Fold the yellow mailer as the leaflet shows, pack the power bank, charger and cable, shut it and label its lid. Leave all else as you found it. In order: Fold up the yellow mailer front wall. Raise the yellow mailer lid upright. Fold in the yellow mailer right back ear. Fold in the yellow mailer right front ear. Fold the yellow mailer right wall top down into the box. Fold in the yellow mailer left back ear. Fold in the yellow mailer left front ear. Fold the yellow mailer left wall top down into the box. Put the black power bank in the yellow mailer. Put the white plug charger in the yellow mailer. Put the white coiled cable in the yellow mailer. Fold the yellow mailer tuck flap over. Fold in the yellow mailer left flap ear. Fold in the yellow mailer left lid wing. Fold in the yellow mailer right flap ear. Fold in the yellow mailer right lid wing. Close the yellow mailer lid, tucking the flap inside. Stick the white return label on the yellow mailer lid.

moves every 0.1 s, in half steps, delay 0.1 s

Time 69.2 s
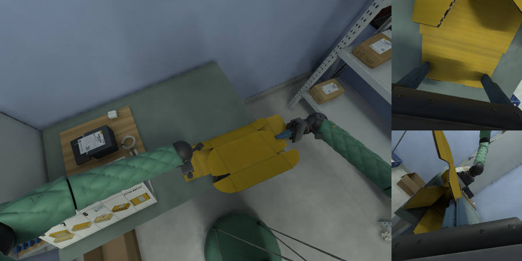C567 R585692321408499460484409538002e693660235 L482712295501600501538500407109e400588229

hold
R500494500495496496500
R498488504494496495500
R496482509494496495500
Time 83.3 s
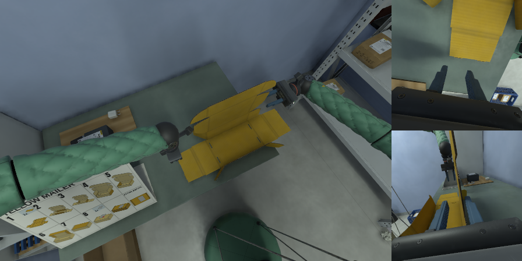C567 R571673359409499458458494591035e688648276 L472685301501600500539500408039e394559231

R529498509
R527498508
R521498507
R512498503
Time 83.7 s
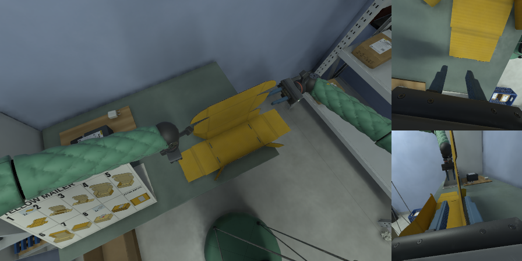C567 R577673362409499458458494591035e690646277 L472685301501600500539500408039e394559231

R504496500
hold
hold
hold
R500502500501500498504 L510498489500498500503e508502512
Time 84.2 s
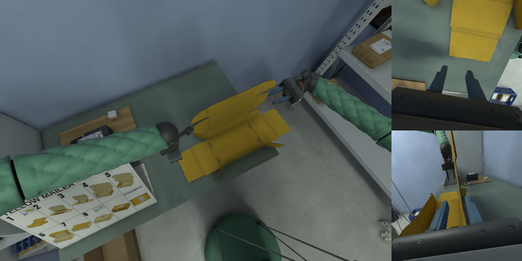C567 R578673362409499458458494591035e691646277 L472685301501600500539500408039e394559231

R498510504500500496500 L523498480500496500507
R498518510500500491500 L537496473500494500500
R496522514501498489503 L545496470500494500510
R497524516501498487500 L553498472500494500500
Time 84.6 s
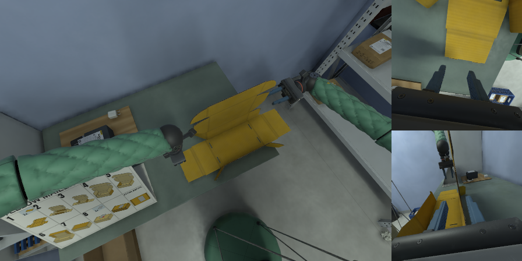C567 R578676364409502458458495591039e690646278 L477685297501600500541500409046e395559233

R497528516500498487503 L559500477500494500500
R497530516500498485500 L561502491e531518543
R498530514502498486503 L566504506
R498530514501500487500 L568506516
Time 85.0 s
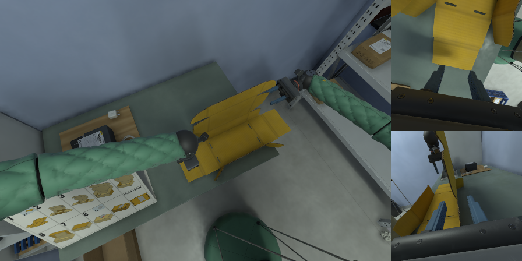C567 R577682368411511457456499590045e687644283 L489686294500600500545500411050e399563238

R497530516500500487503 L568504520e548522558
R497528516500498485500 L567504527
R498526519500498485503 L564508528
R498528514500498485500 L563514527
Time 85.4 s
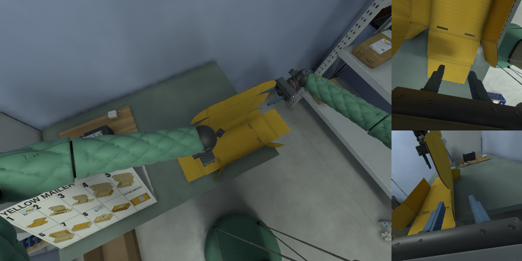C567 R577690372412519456455503589051e684643288 L504687299500600500545500411050e408567250

R498528514501498487503 L558518527e554526549
R497528512501500487500 L555522528
R498528510500500487500 L555528528
R497530505501498489500 L550536525
